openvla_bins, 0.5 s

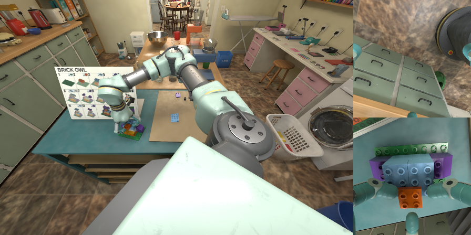R -257 48 620, -6 63 77, 65 61 -45, 42, tips 0 -29 133, 26 15 132, -25 14 132. L -522 391 116, 0 64 77, 59 -62 52, 142, tips 0 82 147, 71 -41 147, -71 -41 147. Base. Head -54 50. Camera 1437, 0 -64 -77

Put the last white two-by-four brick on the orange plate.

127 122 116 128 128 123 75 128 128 128 128 128 128 128 128 128 128 128 128 128 128 128 255 128 128 128 128 128 128 128 128 128 128 128 128 128 128
